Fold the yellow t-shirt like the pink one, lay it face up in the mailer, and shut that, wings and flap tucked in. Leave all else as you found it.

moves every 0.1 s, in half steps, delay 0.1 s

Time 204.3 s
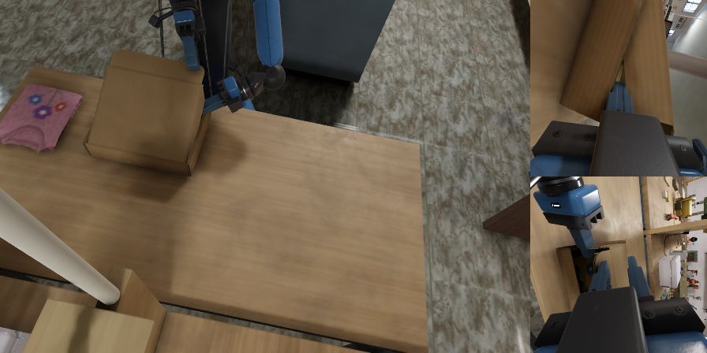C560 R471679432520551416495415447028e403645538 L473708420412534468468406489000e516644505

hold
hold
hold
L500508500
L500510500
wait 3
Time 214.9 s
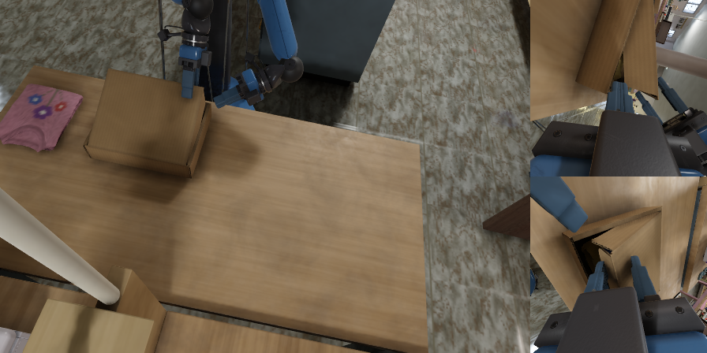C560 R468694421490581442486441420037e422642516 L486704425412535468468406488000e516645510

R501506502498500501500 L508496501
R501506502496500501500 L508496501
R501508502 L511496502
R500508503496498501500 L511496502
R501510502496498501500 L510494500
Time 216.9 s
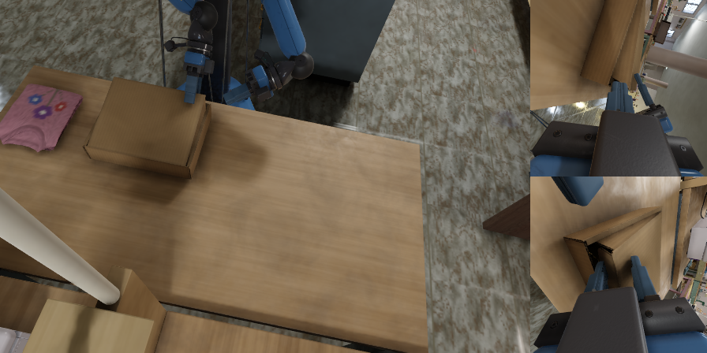C560 R468704423487567427488426434037e421643520 L492701426412535468468406488000e516645510

R500502500
hold
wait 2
R500500500506500498500
R500498500512500499500
R500498500516500498500
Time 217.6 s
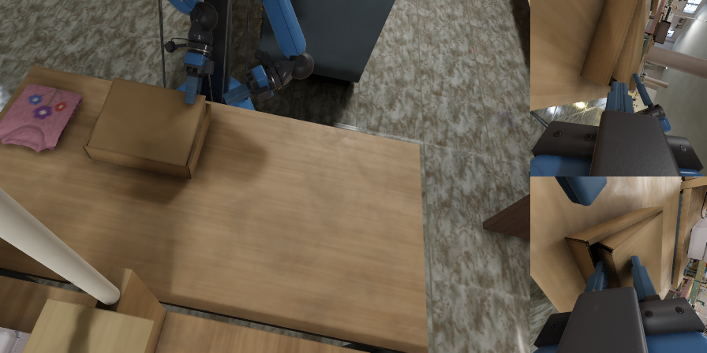C560 R468704423488569428488427432037e421643520 L492701426412535468468406488000e516645510

R500498500518498497510
R501498502519498496500
R502498503522500496504
R501498504522500496500
R501500504522500496509
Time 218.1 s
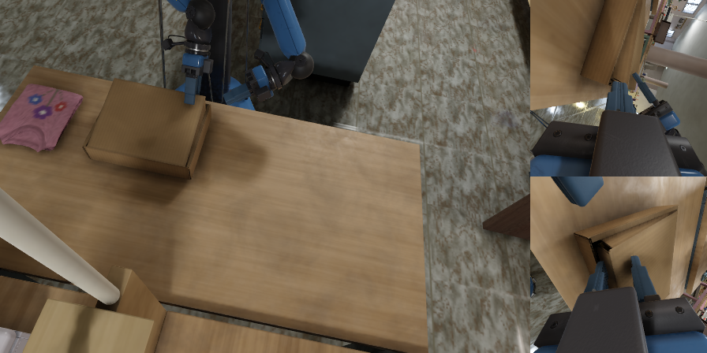C560 R469704424490582443486443419042e422642516 L492701426412535468468406488000e516645510

R501500504522500496500
R502500506522500496510
R500502507524500495500
R500500507522500496504
R500502507520500498500
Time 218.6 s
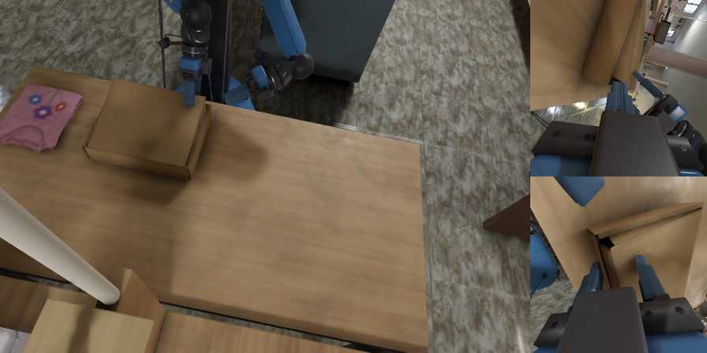C560 R469704426494592462485462409055e425641511 L492701425412535468468406488000e516645510

R502504506518500497500
R502506506516500498500
R500508507513500498500
R501508504510500497500
R500508503509500499500
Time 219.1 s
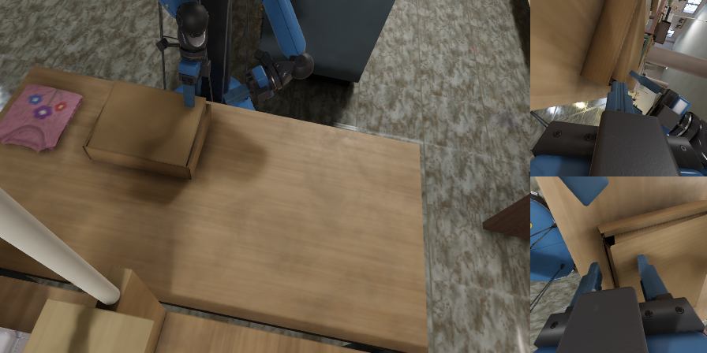C560 R469705427496597476484476404056e426639506 L492701425412535468468406488000e516645510

hold
hold
R500504500503500500500
R500508503504502499500
R500510503506502498500
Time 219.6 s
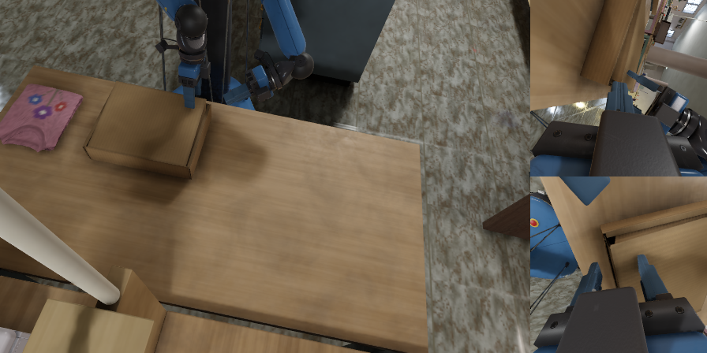C560 R469706428496598479484479404055e427639505 L492701426412535468468406488000e516645510

R501510502
R500510500
R500510500
R500510500
R500510500
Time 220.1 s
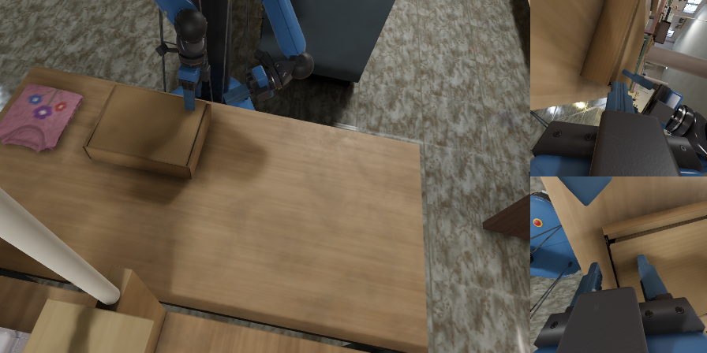C560 R469708428497598482483481403055e427638504 L492701426412535468468406488000e516645510

R500508500
R500506500
R500506500
R500506500
hold
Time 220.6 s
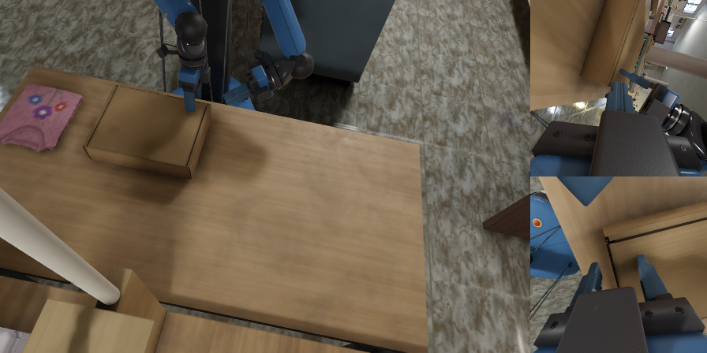C560 R469710428497598482483481403055e427638504 L492701426412535468468406488000e516645510

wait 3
R500502500
R500504500
hold
R500504500
hold
hold
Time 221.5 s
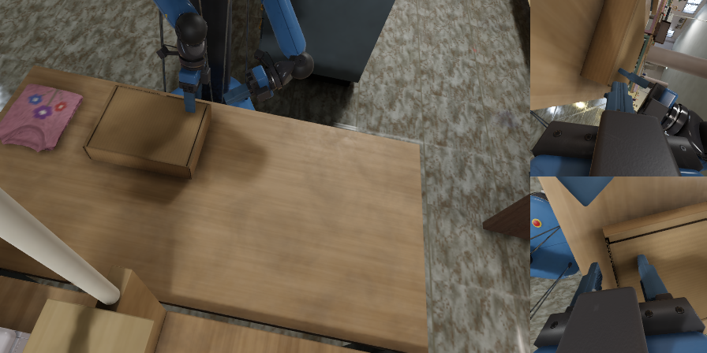C560 R469711428497598482483481403055e427638504 L492701426412535468468406488000e516645510

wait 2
R500496500
R501490502
R501480502
R500476503
R500474503
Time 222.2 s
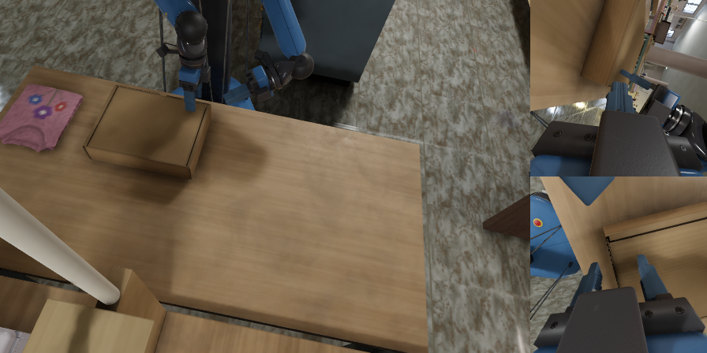C560 R469708428497598482483482403055e427639505 L492701425412535468468406488000e516645510

R500474503
R501478502
R501486502
R500492500
hold
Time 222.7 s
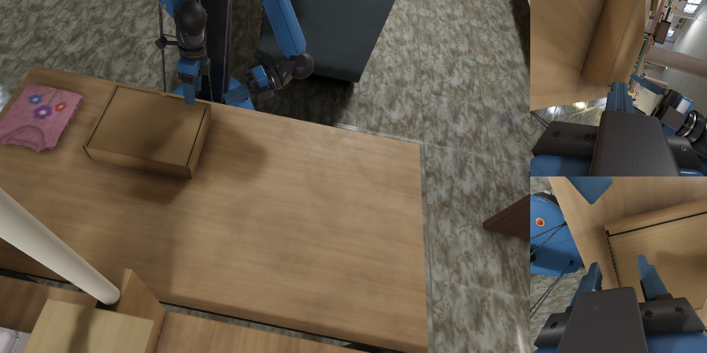C560 R469702429497598482483482403055e426639506 L492701425412535468468406488000e516645510

hold
R500500500
R500498500500500500503 L500498500500500500507
R498492501 L503492500
R495486503500500500504 L507488503500500500509
R491484504 L510484503
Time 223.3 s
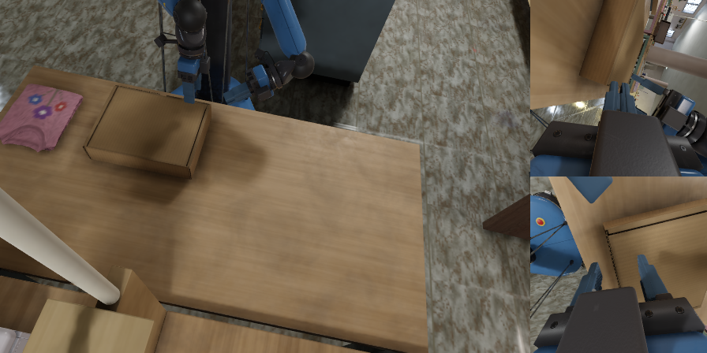C560 R469701429497598482483482403055e426639506 L493700426412535468468406488008e516645510

R489480505500500500506 L508482501500500500505
R486478508 L508480501
R483476507 L511478502500500500507
R481472508 L514474502
R478470511500500500506 L514472502500500500510
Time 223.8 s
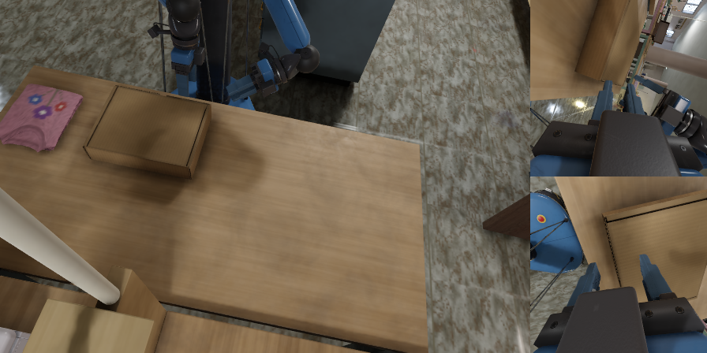C560 R465694431497598482483482403061e423640509 L496694426412535468467406488020e515645512

R474468511 L514470502
R468466511501500502505 L515468504502500499512
R462464515 L515468504500498497500
R457462516500500500505 L515470504501496494512
R452464519 L518470504502496496500
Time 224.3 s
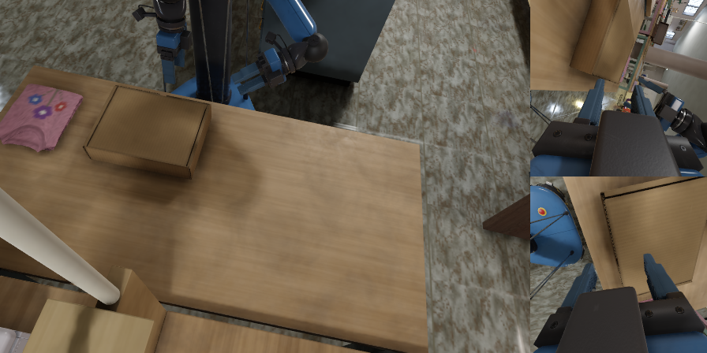C560 R456685434497598482483482403077e420642512 L500686427413537467466407487049e514645514

R448464520500500500505 L518468504502496496512
R445466520 L515470504502496496500
R445468520501500502504 L512472503502496496509
R446470521 L514474502501496494500
R446474521500502500503 L514478502501496494508
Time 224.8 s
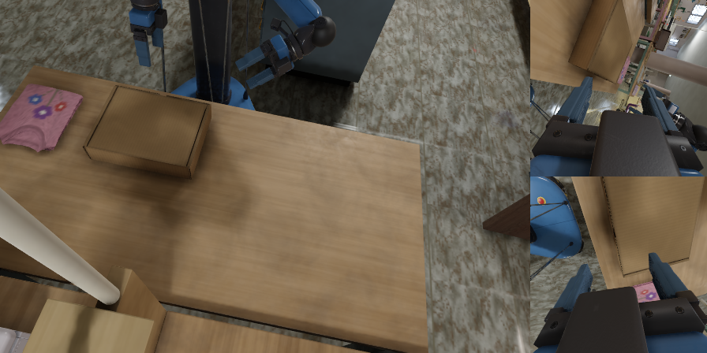C560 R440675440497598482483482403086e413644520 L505677428417542464462409483075e512645517

R450476519 L512480503
R454478518500500503503 L510482503502498499506
R459482515 L510484503500498497500
R462484512 L508486504500498497505
R465484513500500500500 L507488503
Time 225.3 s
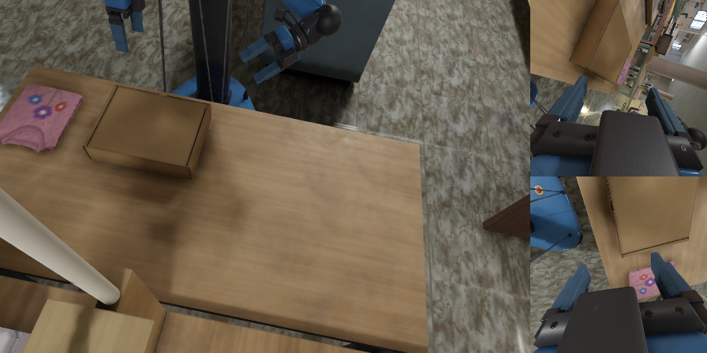C560 R428669445497598482483481403092e410645526 L508672429419545462459410482094e512645518

R469488512 L506490501502498499500
R481494508
R494498502
hold
hold
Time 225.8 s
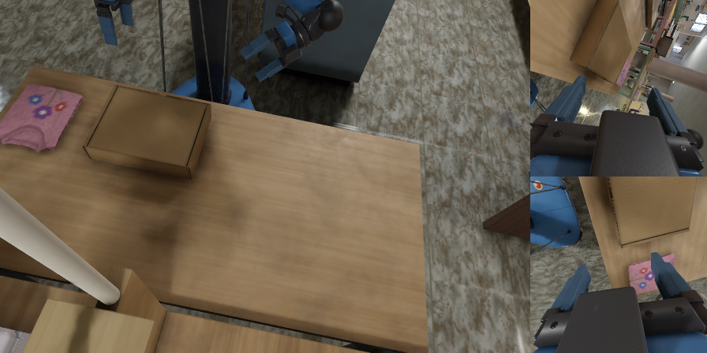C560 R423668447497598482483481403092e409645527 L509671429419545462459411480094e512645518

hold
hold
hold
hold
hold
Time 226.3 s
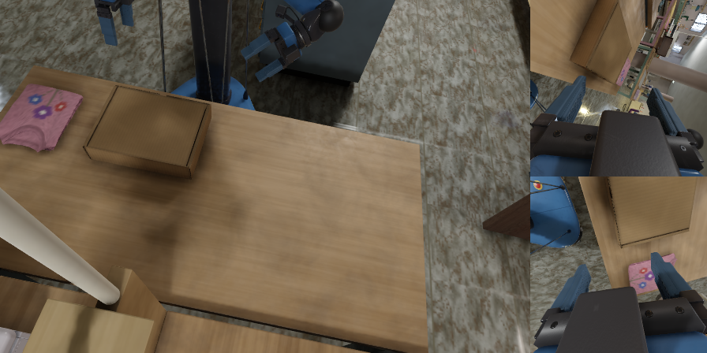C560 R423668446497598482483481403092e409645527 L509671429419545462459411481094e512645518

hold
hold
hold
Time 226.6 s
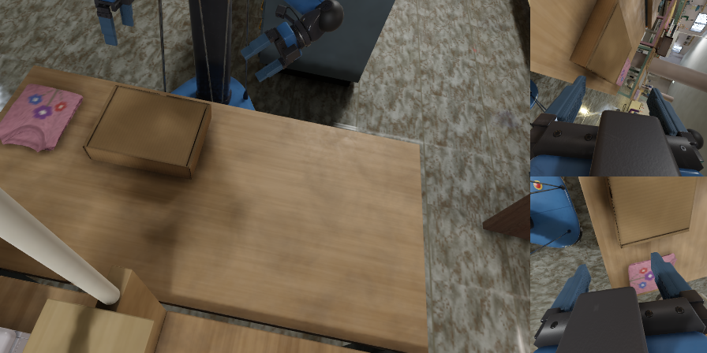C560 R423668446497598482483481403092e409645527 L509671429419545462459411481094e512645518

hold
hold
hold
hold
hold
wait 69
done
